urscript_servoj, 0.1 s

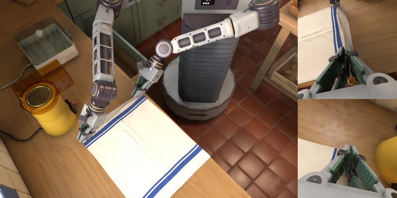R joints 104 44 -121 59 -108 56 67, 815 -551 31, 48 -44 -76, -67 -74 1, 3. L joints 102 -15 -110 70 -116 41 64, 597 -356 31, 56 -50 -67, -67 -74 0, 3. Torso joints 261. Camera 1156 -202 907, -52 -10 -85, -9 99 -6
servoj([1.8139, 0.7727, -2.1076, 1.0215, -1.8859, 0.9849, 1.1628]) # right
rq_move(249) # right
servoj([1.7752, -0.2626, -1.9115, 1.2164, -2.0171, 0.7185, 1.1146]) # left
rq_move(248) # left
set_torso([0.261])

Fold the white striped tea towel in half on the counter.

servoj([1.8458, 0.7800, -2.0964, 1.0342, -1.8813, 1.0175, 1.1452]) # right
rq_move(242) # right
servoj([1.8066, -0.2401, -1.8762, 1.2337, -1.9722, 0.7375, 1.0661]) # left
rq_move(242) # left
